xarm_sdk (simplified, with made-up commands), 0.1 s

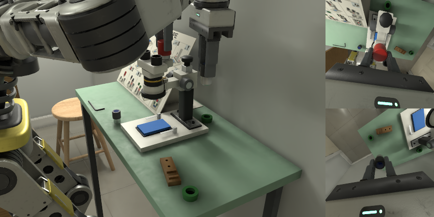R 392 -350 287, 0 0 -100, 18 98 0, 26. L 407 -99 276, 1 -1 -100, 6 -100 1, 38. Base. Camera 78 -847 484, 36 82 -44, 92 -40 -1
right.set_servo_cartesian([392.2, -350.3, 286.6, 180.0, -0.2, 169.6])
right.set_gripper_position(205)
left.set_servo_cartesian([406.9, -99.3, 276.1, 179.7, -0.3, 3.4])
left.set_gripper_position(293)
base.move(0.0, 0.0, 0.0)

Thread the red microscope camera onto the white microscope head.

right.set_servo_cartesian([392.5, -350.1, 287.0, 180.0, -0.2, 169.6])
right.set_gripper_position(0)
left.set_servo_cartesian([407.3, -98.4, 276.1, 179.7, -0.3, 31.4])
left.set_gripper_position(2)
base.move(-0.1, 0.0, 0.0)
